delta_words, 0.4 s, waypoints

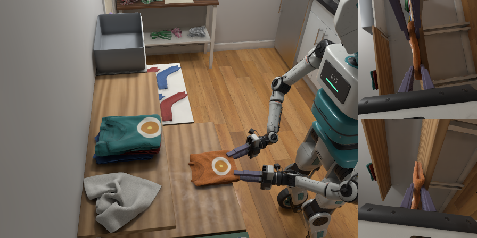R 253 1228 1115, -89 7 -45, 7 100 1, 22. L 273 1228 998, -98 7 16, 7 100 0, 22. Base. Camera 2006, 0 66 75, 100 0 0

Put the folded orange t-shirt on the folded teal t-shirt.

R tipaway 0 close 12 L right 0 close 10 B500500500
